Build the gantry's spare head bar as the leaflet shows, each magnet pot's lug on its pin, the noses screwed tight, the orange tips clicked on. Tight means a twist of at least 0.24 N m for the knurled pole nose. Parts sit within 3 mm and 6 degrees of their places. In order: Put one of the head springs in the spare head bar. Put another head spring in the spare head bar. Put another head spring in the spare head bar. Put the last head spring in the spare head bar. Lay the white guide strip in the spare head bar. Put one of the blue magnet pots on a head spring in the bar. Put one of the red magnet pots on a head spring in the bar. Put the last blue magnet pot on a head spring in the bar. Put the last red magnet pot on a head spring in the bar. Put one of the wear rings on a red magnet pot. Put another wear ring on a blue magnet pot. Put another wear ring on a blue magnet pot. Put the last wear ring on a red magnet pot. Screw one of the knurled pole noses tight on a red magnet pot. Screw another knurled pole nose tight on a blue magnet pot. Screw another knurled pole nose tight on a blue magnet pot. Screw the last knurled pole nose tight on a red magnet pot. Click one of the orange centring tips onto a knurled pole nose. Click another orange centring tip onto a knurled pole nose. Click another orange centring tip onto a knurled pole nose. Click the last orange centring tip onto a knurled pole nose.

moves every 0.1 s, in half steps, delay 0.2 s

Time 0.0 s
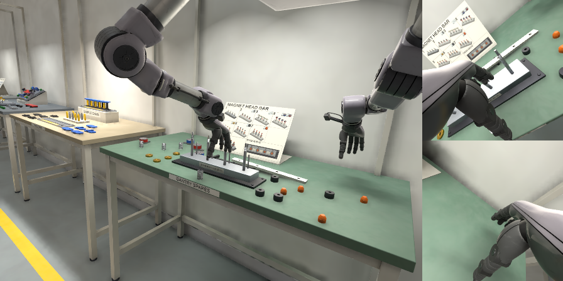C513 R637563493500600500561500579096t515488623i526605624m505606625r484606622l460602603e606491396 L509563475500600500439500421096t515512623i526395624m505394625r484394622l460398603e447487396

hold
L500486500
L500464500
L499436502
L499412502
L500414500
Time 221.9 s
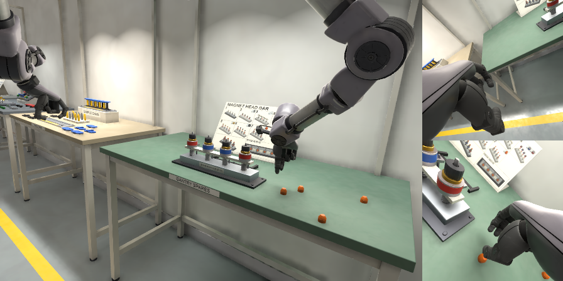C513 R565575458500600500537500593030t515526623i523571625m505570624r489540565l473538559e573481370 L349543486500600500465500406026t516482609i523425610m505457574r489460566l473462559e382493397

hold
hold
hold
R500500500
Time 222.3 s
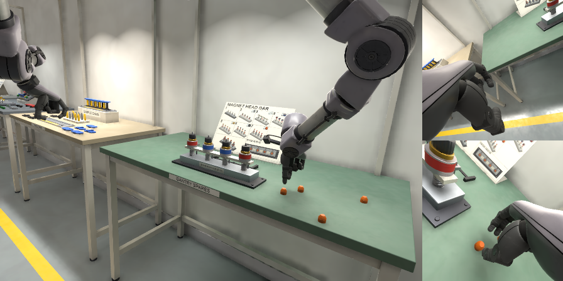C513 R568579456500600500538500592036t515521624i523572625m505572625r489540566l473538560e573482370 L349543486500600500465500406026t516482609i523425610m505457574r489460566l473462559e382493397

R500502500
R498516499
R497532501
R497544501
R500544500t500501500i500498500m500499500
R501536498t500505500i500495500m500495500
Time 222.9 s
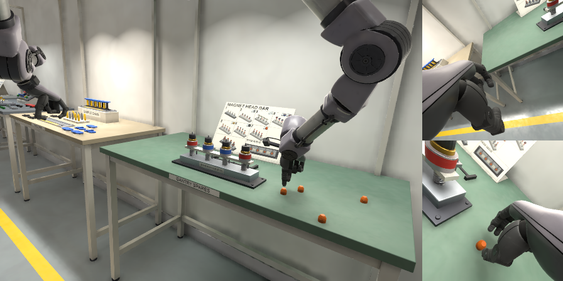C513 R568583456500600500538500592036t515521624i523572625m505572625r489540566l473538560e569486370 L349543486500600500465500406026t516482609i523425610m505457574r489460566l473462559e382493397

R498524499t500508500m500492500
R498512499t500509500i500495500m500495500
Rt500503500i500495500m500495500
Rt500503500i500495500m500496500
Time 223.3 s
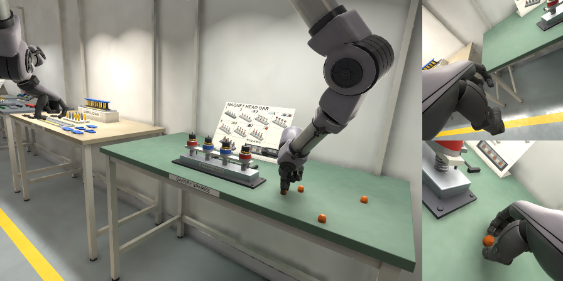C513 R567590456500600500538500592025t515527624i522568625m505567625r489540566l473538560e565490371 L349543486500600500465500406026t516482609i523425610m505457574r489460566l473462559e382493397

Rt501503499i500498499m500498499
R502496501t500499500i500499500m500499500
R502476501t501507498i500495499m500496499r500500499l500500499
R501448503t501517495i499489497m500491497r500500497l500500497
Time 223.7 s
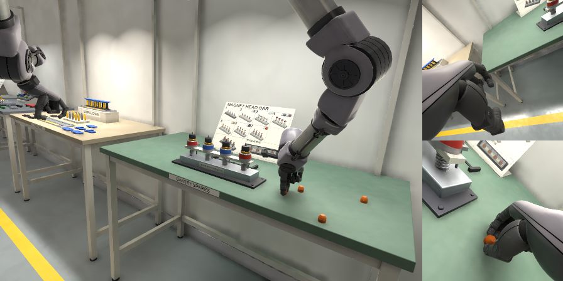C513 R568590456500600500538500592018t515531624i522563625m505563625r489540566l473538560e565490371 L349543486500600500465500406026t516482609i523425610m505457574r489460566l473462559e382493397

R498412503i499491497
R494384506501498498500r500500497
R487370513m500492497r500500497l500500498
R477368521500496500500t502515495i499492498l500500498
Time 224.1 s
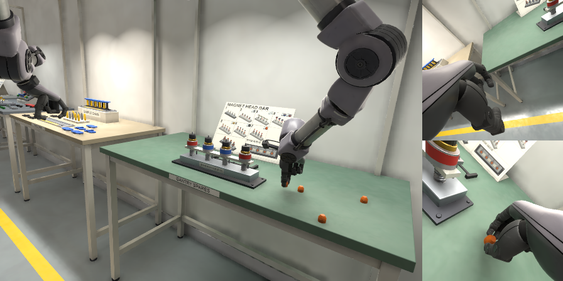C513 R567577456500600500538500592014t514532624i522561625m505561625r489540564l473538557e576478370 L349543486500600500465500406026t516482609i523425610m505457574r489460566l473462559e382493397

R466390528r500500497l500500498
R458412533499496502500t502514496m500493497l500500498
R452430536t502512497i499493498m500494498r500501497l500501498
R449450544500496500500t501510497i500494498m500495498r500501497l500501498
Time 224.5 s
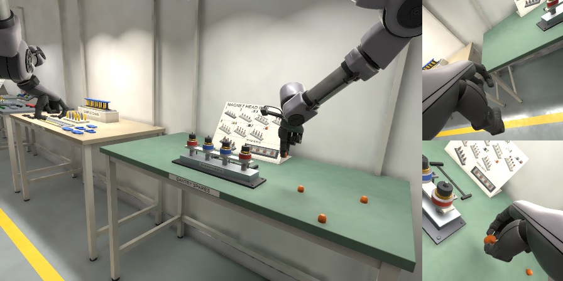C513 R562552461500600500536500593014t515532623i522561625m505561625r489540560l473538555e594454386 L349543486500600500465500406026t516482609i523425610m505457574r489460566l473462559e382493397

R442470549t501508498i500495499m500496499l500501498
R433484548500498500500t501505499i500497499m500497499r500501498l500501498
R420488561500496500500t501504499m500498499r500502499
R405494577500494500500t501503499i500498499r500501501
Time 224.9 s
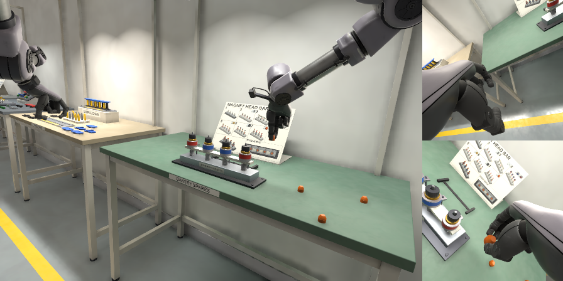C513 R551543470500600500535500594015t515532624i522562626m505562625r488541557l473539552e588467385 L349543486500600500465500406026t516482609i523425610m505457574r489460566l473462559e382493397

R391498588500492500500t500503499m500499499r500500502l500500502
R389498589501492498500t500504499r500499503
R390496590501490498500t500508498i500496499m500497499r500500501
R388496590501490498500t501511497i500494498m500495498r500500499l500500499
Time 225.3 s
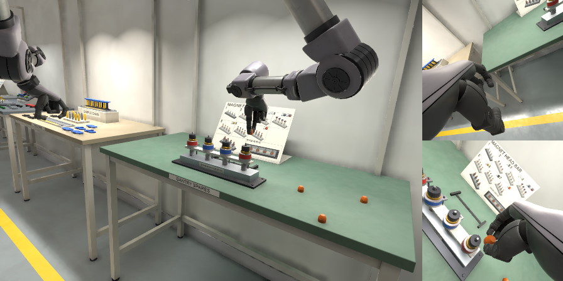C513 R531542485500600500531500595016t515530624i522562625m505562625r488542558l472540552e552501388 L349543486500600501465500406026t516482609i523425610m505457574r489460566l473462559e382493397

R389496591500490500500t501512497m500494498r500501498
R391496588500490500500
R391498588502490501500t501511497r500501499l500501499
R389500589503490499500t501510497i500495499m500495498
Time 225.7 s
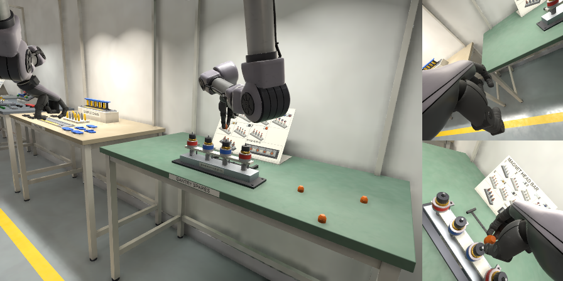C513 R509541503500600499524501597015t515532624i522561625m505561625r488542557l472540552e520510405 L349543486500600501465500406026t516482609i523425610m505457574r489460566l473462559e382493397

R396512584503490499500t501509498r500500499
R410526573500490500500t501508498i500496499m500496499
R439538549500492500500t501507498
R466542528502494501500t501506499i500497499m500497499
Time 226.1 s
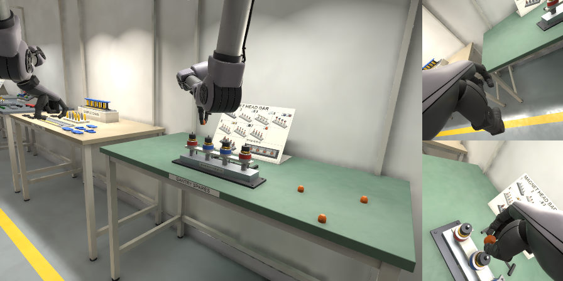C513 R487542521500600500517500599015t515531624i522561625m505561625r488543556l472540551e499506420 L349543486500600501465500406026t516482609i523425610m505457574r489460566l473462559e382493397

R493532507t501504499i500498499r500500501
R504516500m500498499r500499502l500499501
R504504500t500503499i500498500l500499502
Rt500504499r500499502
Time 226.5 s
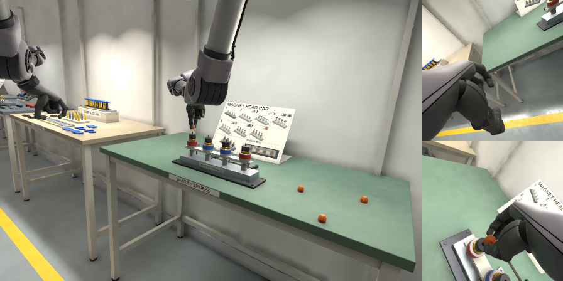C513 R480549526500600500513500599016t515531624i522561625m505561625r488543556l472540551e497504423 L349543486500600500465500406026t516482609i523425610m505457574r489460566l473462559e382493397

Rt500506498i500497499m500497499
Ri500497499
Rt500505499m500498499
Rt501507498i500497499m500497498r500500499
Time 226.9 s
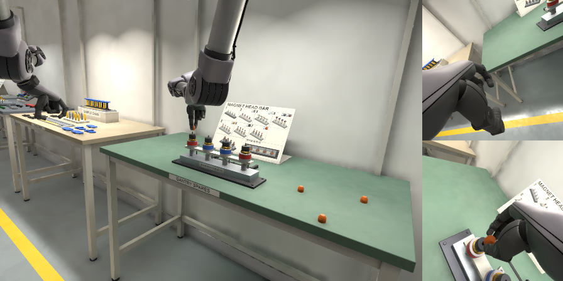C513 R480549526500600500513500599016t515531624i522561625m505562625r488542558l472540553e497504423 L349543486500600500465500406026t516482609i523425610m505457574r489460566l473462559e382493397

Rt501510498i500495499m500495498r500501499l500500499
Rr500501498l500500498
Rt501510497
Rt501508498l500501499
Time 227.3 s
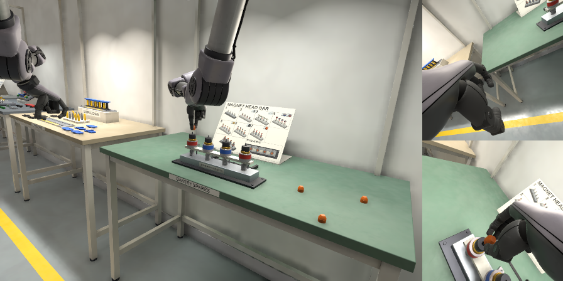C513 R480549526500600500513500599015t515531624i522561625m505562625r488542558l472540553e497504423 L349543486500600500465500406026t516482609i523425610m505457574r489460566l473462559e382493397

R500502500t500504499i500497499m500497499
R499508502t500503499i500498499m500498499r500500501l500500501
R499514502t501508498i500496499m500496499r500499502l500499502
R501514503t502521493i499490497m500490496
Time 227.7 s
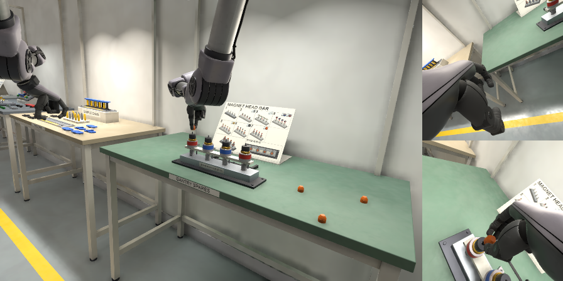C513 R480550526500600500513500599016t515531624i522561625m505562625r488543557l472540551e497504423 L349543486500600500465500406026t516482609i523425610m505457574r489460566l473462559e382493397

R501512503t504532486i499484494m500485493
R500510500t504533485i499483493m500483492r500501499l500500499
R499510497t504533485i499482493r500501498l500501498
R502512497m500482491
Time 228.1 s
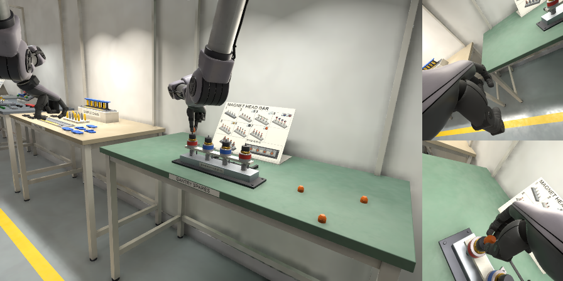C513 R480552527500600500513500599013t515533624i522561625m505561625r488542558l472539553e497504424 L349543486500600500465500406026t516482609i523425610m505457574r489460566l473462559e382493397

R502514497
R502518497
R502520497
R500518496
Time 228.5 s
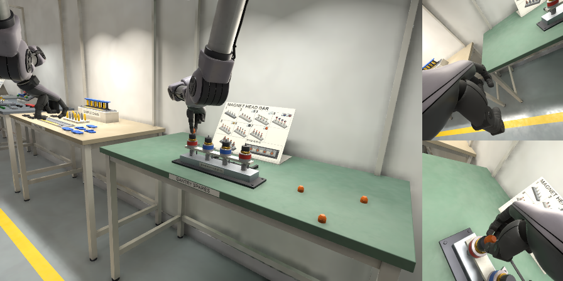C513 R480553527500600500513500599012t514533624i522560625m505561625r488543557l472540551e497504423 L349543486500600500465500406026t516482609i523425610m505457574r489460566l473462559e382493397

R500516496
hold
hold
R503502495
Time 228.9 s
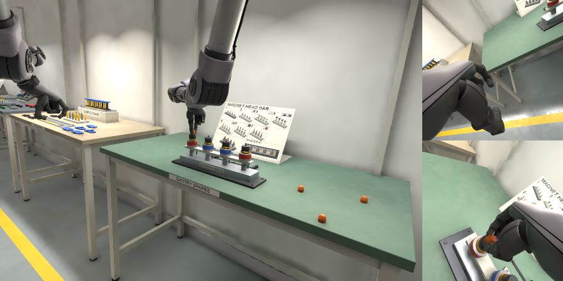C513 R480555527500600501513499599012t514533624i522560625m505561625r488543556l472540551e497504423 L349543486500600500465500406026t516482609i523425610m505457574r489460566l473462559e382493397

R503496495t504526489i499487495m500487494r500500499
R502498497t501509498i500495499m500495498r500500499
Rt500499500i500499499m500499499r500500501
Ri500500499m500500499r500500501
Rt500499499i500500499
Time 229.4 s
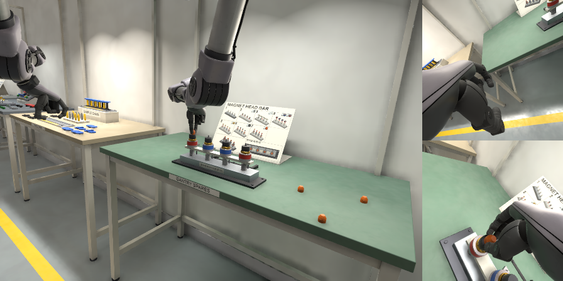C513 R480554527500600500513500599015t514532624i522561626m505562625r488543556l472540551e497504423 L349543486500600500465500406026t516482609i523425610m505457574r489460566l473462559e382493397

Rt500499500m500500499
Rt500497500i500501500m500502500
Rt500494500i501506500m500506500r500499502l500499502
R501496498t500493500i501509500m500508500r500499505l500499504
R501474498i501509500m500506500r500498506l500499504
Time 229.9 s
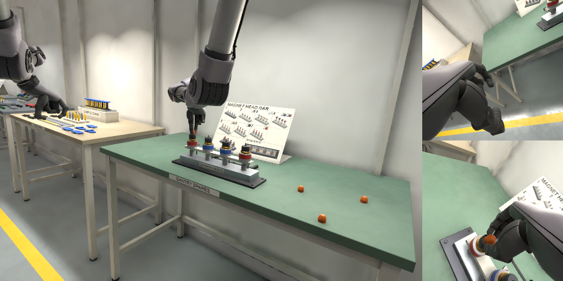C513 R480554526500600500513500599022t514528624i522565625m505566625r488542557l472540552e497504423 L349543486500600500465500406026t516482609i523425610m505457574r489460566l473462559e382493397

R508448498500502500500i500503500m500501500r500499505l500499505
R545434488500508500500t501497500i500501500m500501500r500499504
R586438476500512500500l500499503
R618464462498514499500r500500502l500499502
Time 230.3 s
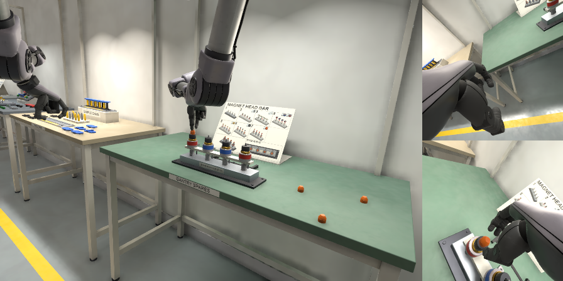C513 R484546525500600500516500599033t514523624i523572625m505571625r489540564l473538557e499505422 L348543486500600500465500406026t516482609i523425610m505457574r489460566l473462559e382493397

R635486457498516499500t500499501r500500501
R638504456500516500500
R638512452500516500500
R633520446500516500500
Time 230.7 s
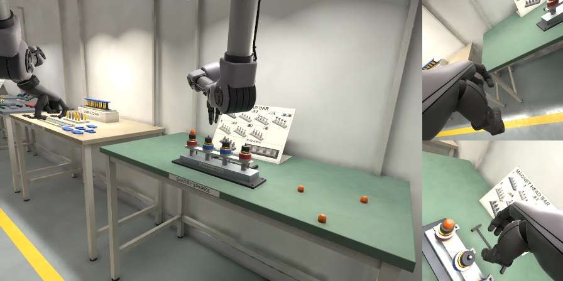C513 R510541517500600500526500597036t515521624i523572625m505572625r489540566l473538559e522508415 L349543486500600500465500406026t516482609i523425610m505457574r489460566l473462559e382493397

R631530440498516499500
R626538434498516499500
R617544429500516500500
R610550425500516500500
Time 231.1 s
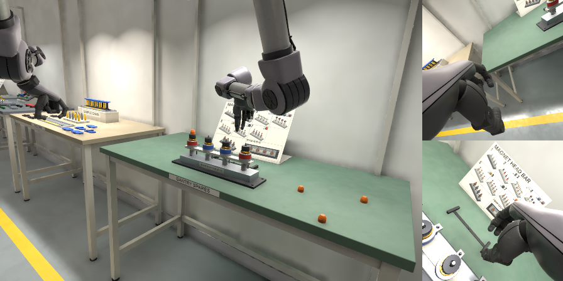C513 R536547505500600500537500593036t515521625i523572625m505572625r489540566l473538559e551501403 L349543486500600500465500406026t516482609i523425610m505457574r489460566l473462559e382493397

R609556419500516500500
R604562416500516500500
R600566414500516500500
R594568413500516500500
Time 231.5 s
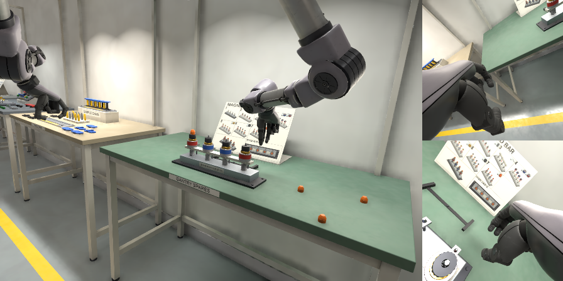C513 R559558489500600500547500588036t515521625i523572625m505572625r489540566l473538559e571488391 L349543486500600500465500406026t516482609i523425610m505457574r489460566l473462559e382493397

R590568415500516500500
R586568414500516500500
R574560426500514500500
R556546443500510500500
